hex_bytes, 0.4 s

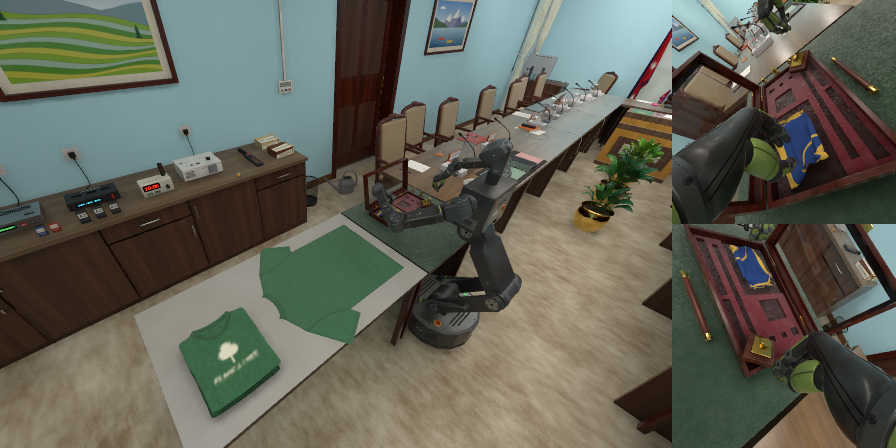R 756 1004 1695, 14 99 -3, -96 14 23, 0, tips 15 55 119, 24 46 124, 4 48 124, -13 51 121, -28 53 109. L 383 1046 1525, 7 100 7, -68 10 -73, 23, tips 14 -27 124, 21 -66 125, 4 -66 125, -13 -66 122, -28 -68 109. Base. Camera 1147, 2 62 79, 100 -4 0

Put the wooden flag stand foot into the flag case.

800800800800800800FFF8008008008008008008008008008008008008008008007FA7977136F47EF723C0D800800800800800800800800800800800800800800800800800800
